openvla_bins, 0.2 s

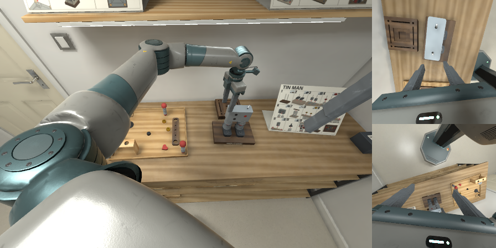R 296 28 264, -17 55 82, -92 -39 7, 128. L 222 -102 783, 1 62 78, 24 76 -61, 62. Base. Head 36 51. Camera 1583, 0 -63 -78

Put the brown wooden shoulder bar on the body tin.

127 128 128 128 128 128 255 96 144 143 129 102 96 124 128 128 128 128 128
